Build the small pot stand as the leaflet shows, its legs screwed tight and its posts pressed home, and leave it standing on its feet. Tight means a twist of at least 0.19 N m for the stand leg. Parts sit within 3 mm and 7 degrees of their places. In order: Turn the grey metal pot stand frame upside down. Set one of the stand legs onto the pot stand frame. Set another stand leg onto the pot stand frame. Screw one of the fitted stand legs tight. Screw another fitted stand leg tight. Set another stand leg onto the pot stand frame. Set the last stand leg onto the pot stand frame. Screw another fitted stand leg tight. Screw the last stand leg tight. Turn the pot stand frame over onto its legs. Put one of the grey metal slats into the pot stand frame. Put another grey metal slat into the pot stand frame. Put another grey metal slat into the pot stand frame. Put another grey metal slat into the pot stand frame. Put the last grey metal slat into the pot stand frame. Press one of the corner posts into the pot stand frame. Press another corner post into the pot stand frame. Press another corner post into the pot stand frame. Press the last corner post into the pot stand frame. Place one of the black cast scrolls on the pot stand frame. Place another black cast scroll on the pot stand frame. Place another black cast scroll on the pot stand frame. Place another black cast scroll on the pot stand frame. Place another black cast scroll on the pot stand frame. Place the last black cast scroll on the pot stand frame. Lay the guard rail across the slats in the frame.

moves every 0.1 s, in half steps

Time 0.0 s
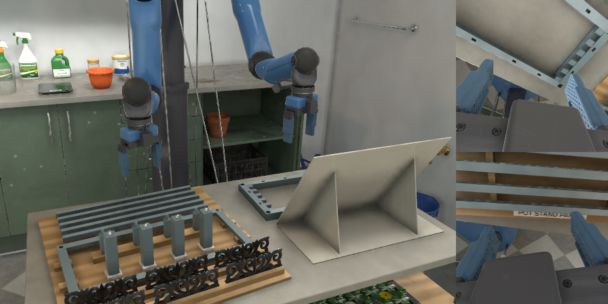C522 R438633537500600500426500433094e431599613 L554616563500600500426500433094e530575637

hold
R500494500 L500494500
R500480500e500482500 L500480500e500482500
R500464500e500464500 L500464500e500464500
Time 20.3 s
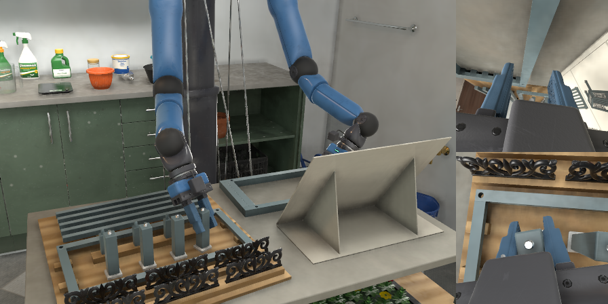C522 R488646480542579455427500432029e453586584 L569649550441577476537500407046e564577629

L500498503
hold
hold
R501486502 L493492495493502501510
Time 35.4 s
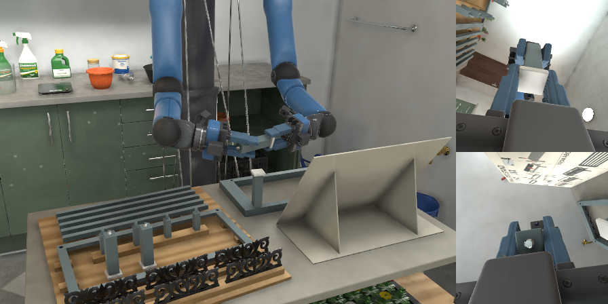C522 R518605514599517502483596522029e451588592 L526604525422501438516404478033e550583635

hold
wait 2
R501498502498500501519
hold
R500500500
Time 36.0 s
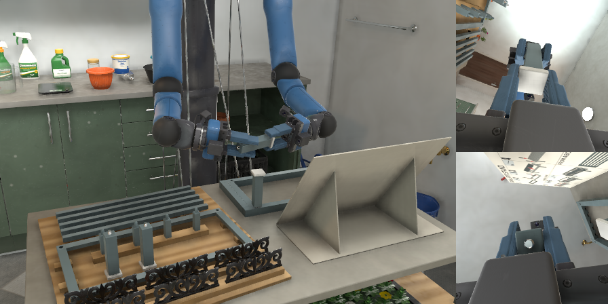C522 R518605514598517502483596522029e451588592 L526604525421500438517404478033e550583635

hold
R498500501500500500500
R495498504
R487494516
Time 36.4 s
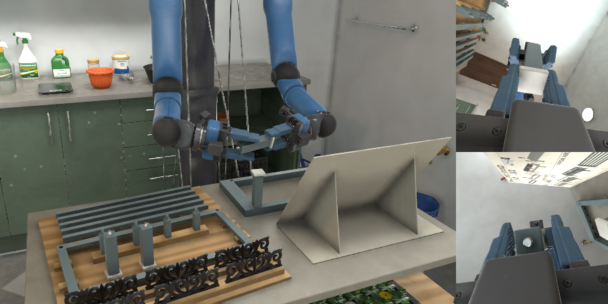C522 R518605514598517502483596522048e451588592 L526604524422501438516404478033e550583635

R477488529497498500500
R475488542491490502500
R480492545483482504508 L501498502501498502500
R495502538469474507500 L509502505505494503500
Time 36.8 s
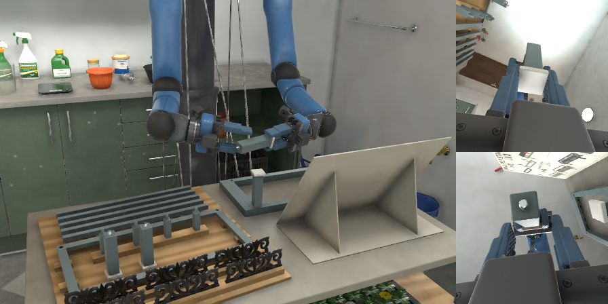C522 R513603522598520508480597513048e450589597 L526604525422501437517404477033e550583636

R509508529459466507500 L520506509512486505500
R515512524455460508500 L540510514525474508500
R513516523454458510500 L556512521536466512500
R511518520452458508500 L563514526540460514500
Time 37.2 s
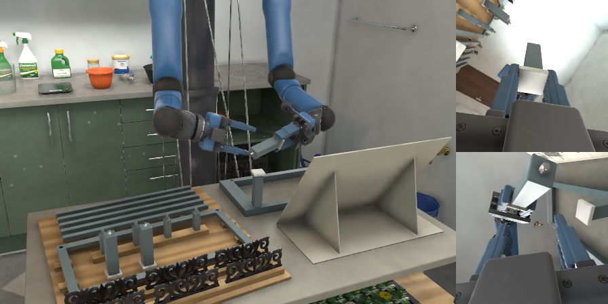C522 R515606528591531526475593474056e452588592 L534607528434510425528411464033e547587646

R510518518454460507500 L565516529540458514500
R508518516453460505500 L567518531541456515500
R509518514453458505500 L567518531541456515500
R509520511454458504500 L568518529543458514500
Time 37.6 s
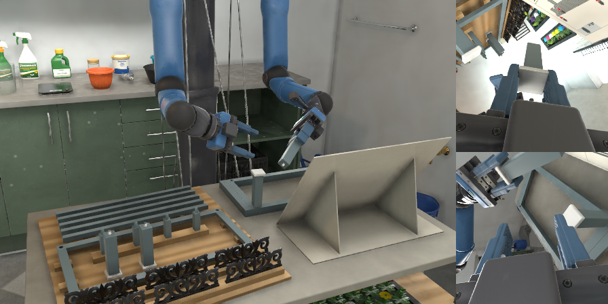C522 R518610532579547539486576436056e455587587 L549611535459530414551429451033e544590660

R506520508456458503500 L571518530544458516500
R505520506456456503500 L569520531544456516500
R505518506456456503500 L566522533543456514500
R507516505457454502500 L566524536543456514500
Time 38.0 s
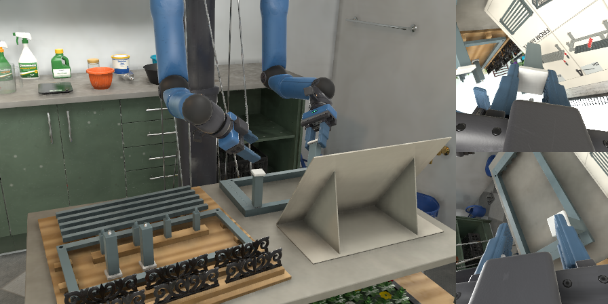C522 R519615533564563544511549414056e458585583 L564615542482555419574453452033e543590663

R507518505457454502500 L566522536543456514500
R504516502457454502500 L565520538544458513500
R503516500460452502500 L564518540545458514500
R504514499462450501500 L564518540544456516500
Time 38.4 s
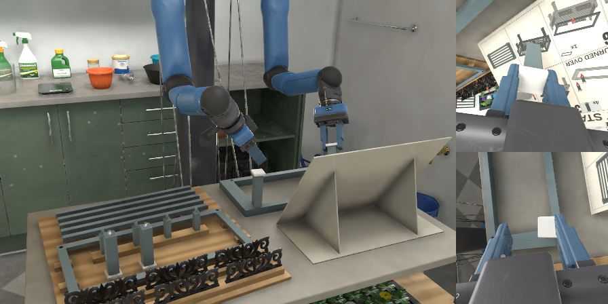C522 R520618534547578542544520412056e462585582 L579620551499579438592476468033e545589657

R504514499463450502500 L564518540544458516500
R503512497463450502500 L563518542545458514500
R502510496464448504500 L561516543545458514500
R502510496467448504500 L560516544545458514500
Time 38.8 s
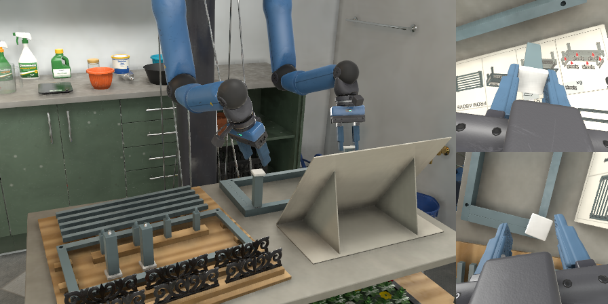C522 R521621533530589533575499434056e465584582 L593624560505595468600493496033e552587646

R502508496467448504500 L557516544543458514500
R502506496468446505500 L546518537536466512500
R502506496469446507500 L536520528529474510500
R500506497472444507500 L520518515518484506500
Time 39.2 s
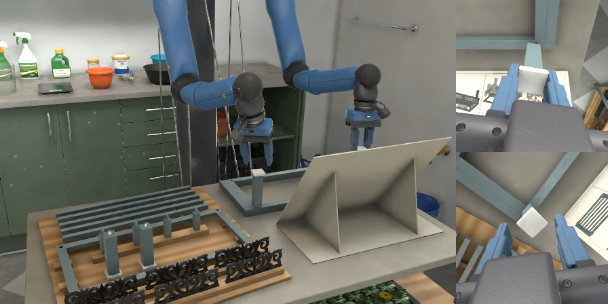C522 R522623532515597519595491471056e468584584 L604628568501600496598500522033e561582636

R500506500474444509500 L508514506507494502500
R500504500475446510500 L500508503
R498502501479450509500 L498500501500500500500
R498502501485464507500 L498498501
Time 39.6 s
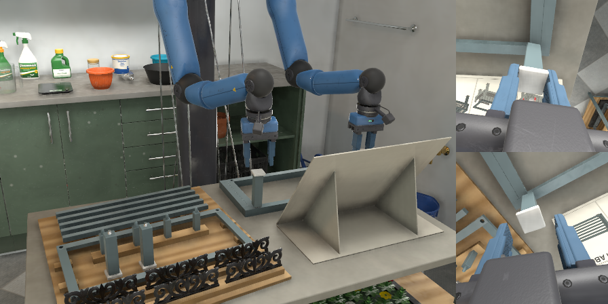C522 R522624532504600506599495509056e469585588 L605630569500600500597500525033e562581635

R500502500491476505500
R500500500495488504500
hold
R500500500
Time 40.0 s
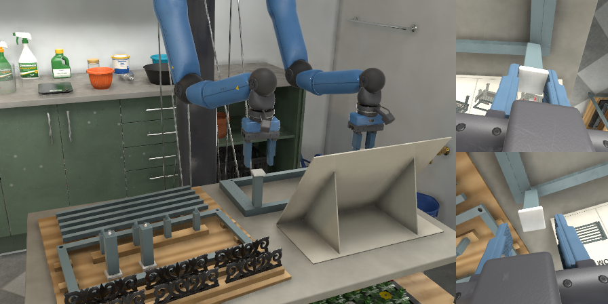C522 R522625532500600500597500525056e469585589 L605630569500600500597500525033e562581635

hold
hold
hold
R498508501 L499500496
R498518501 L500500490
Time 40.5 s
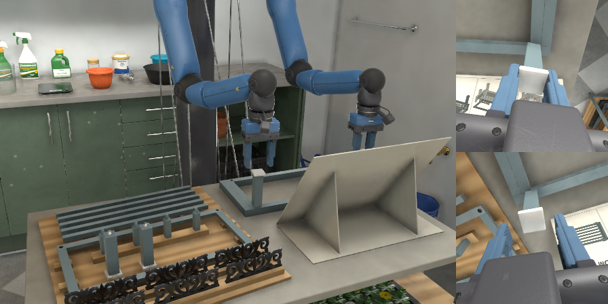C522 R522626532500600500597500525056e469585589 L605630568500600500597500524033e562581635

R497530500 L501500489501500502500
R497536500499498498460 L503500487
R500530500499498498460 L501502492
R500520500500500500460
